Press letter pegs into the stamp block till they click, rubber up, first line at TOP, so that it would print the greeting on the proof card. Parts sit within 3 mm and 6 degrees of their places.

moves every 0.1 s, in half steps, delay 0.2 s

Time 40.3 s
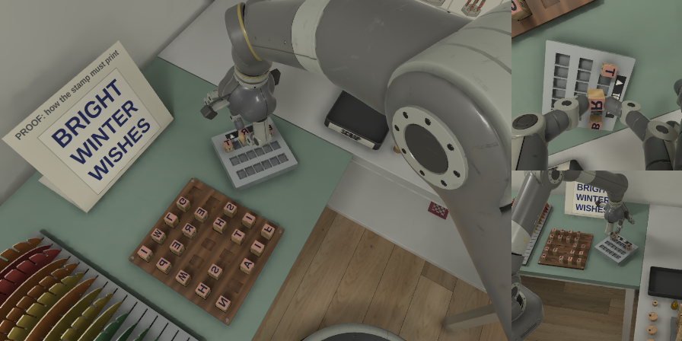C560 R505666374496600505449494586017t500479675i530601674m500519677r470605672e539547293

R512508512502508501500i500497501e501506507
R503506504
R500504500
Rt500507498m500489496
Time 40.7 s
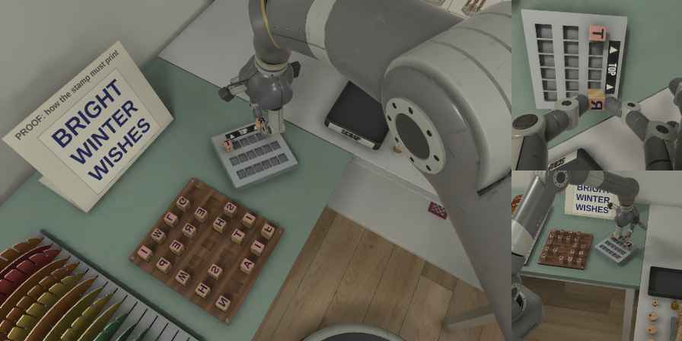C560 R511668380497600506458493590017t500479675i530595676m500519678r470605672e539549295

hold
hold
R500508500
R502518501
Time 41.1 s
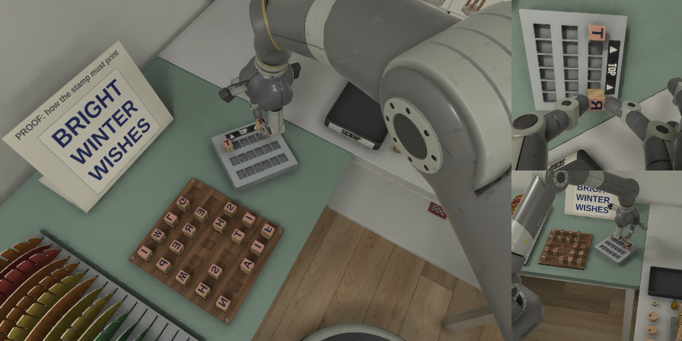C560 R511668380497600506458493590017t500478675i530595676m500519677r470605672e539549295

R502524501
R500524500t500507498m500490497
R500518500
R500514500
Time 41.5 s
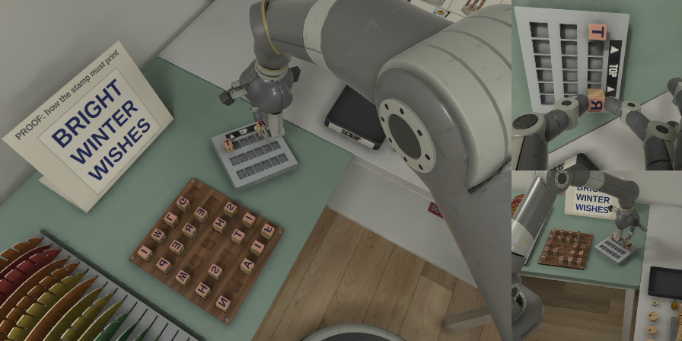C560 R511672380497600506457493590017t500478676i530595676m500519677r470605672e539551296

R500510500t500506498m500491497
R500510500
R500508500t500505498m500492497
R501508498
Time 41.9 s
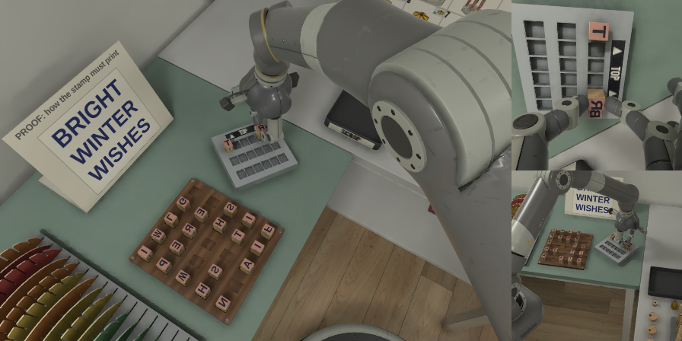C560 R511675380497600506457493590018t500478676i530595676m500519678r470605672e538553297

Rm500493497
R500504500i500501500m500492497
Rt500507498m500489497
Rt500508497m500486495
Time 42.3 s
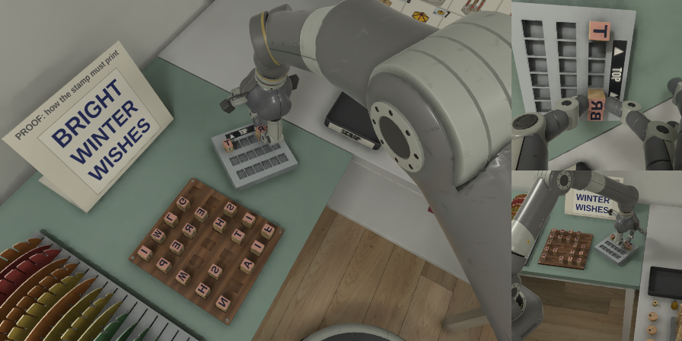C560 R511676380497600506457493590018t500479675i530595676m500519677r470605672e538553297

Rt500507498m500489497
Rt500502499m500496499r500501499
R500500500t500499500m500501500r500501500
R500496500t500497500m500502500
R500488500t500496500m500504500r500502499
R498474499t500497500
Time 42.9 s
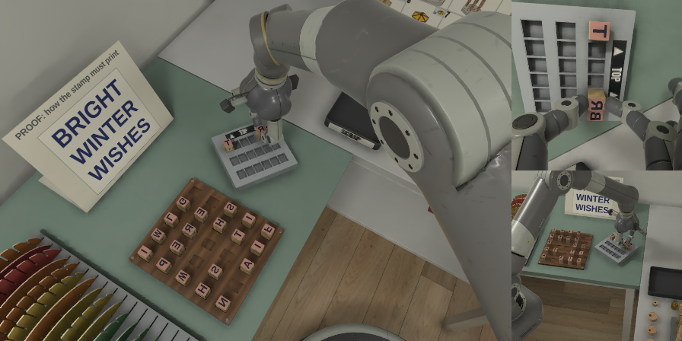C560 R511676380497600506457493590020t500478675i530596676m500520678r470604673e538553297

R497468501i500503498r500503499
R499478502t500498500i500516491r500510493
Ri500519489m500501500r500509494
Ri500520488m500501500r500513489
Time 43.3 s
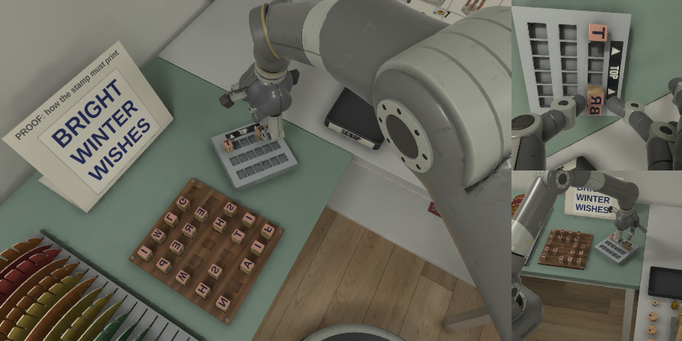C560 R510671380497600506457493590026t500475675i530597675m500523678r470607671e539550296

Rt500503500i500517487m500497500r500512490
Rt500504500m500496500
Rr500506495
Rt500504500m500496500
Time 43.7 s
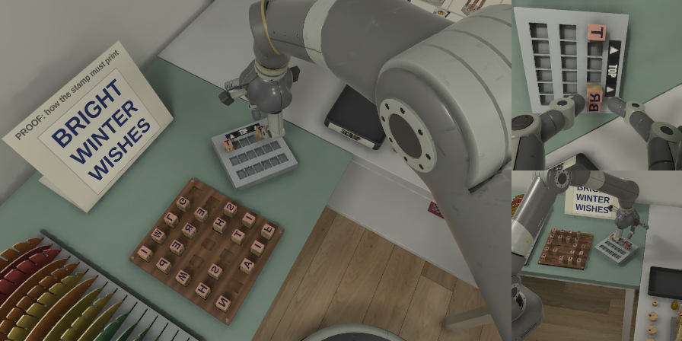C560 R511671380497600506457493590026t500474675i530621661m500523678r470621660e539550296

Rt500504500m500496500
Rt500504500m500496500
Rt500504500m500496500
Rt500504500m500496500
